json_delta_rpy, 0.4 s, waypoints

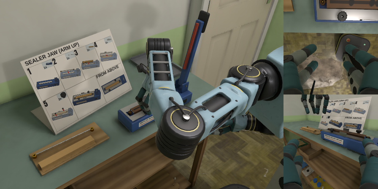R 200 196 94, 56 83 -1, 83 -56 1, 112, tips 19 -66 131, 19 66 131, -19 66 131, -19 -66 131. L 263 407 168, 1 -1 -100, 26 -97 1, 51, tips 19 34 131, 19 -34 131, -19 -34 131, -19 34 131. Base. Camera -350 746 757, 71 -34 -62, -40 -91 4

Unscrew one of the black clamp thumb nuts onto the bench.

{"right": {"position": {"x": 8.5, "y": -1.1, "z": -1.7}, "rotation": {"roll": 0.0, "pitch": 0.3, "yaw": 0.0}, "thumb": {"thumb_x": 0.0, "thumb_y": 0.1, "thumb_z": 0.0}, "index": {"index_x": 0.0, "index_y": -0.1, "index_z": 0.0}, "middle": {"middle_x": 0.0, "middle_y": -0.1, "middle_z": 0.0}, "ring": {"ring_x": 0.0, "ring_y": 0.1, "ring_z": 0.1}}, "left": {"position": {"x": 9.1, "y": -1.2, "z": -2.1}, "rotation": {"roll": 0.1, "pitch": 0.6, "yaw": -0.6}, "thumb": {"thumb_x": 0.0, "thumb_y": 0.3, "thumb_z": 0.5}, "index": {"index_x": 0.0, "index_y": -0.3, "index_z": 0.4}, "middle": {"middle_x": 0.0, "middle_y": -0.2, "middle_z": 0.3}, "ring": {"ring_x": 0.0, "ring_y": 0.2, "ring_z": 0.1}}, "base": {"forward": 67.4, "left": -8.1, "turn_left": -0.5}}
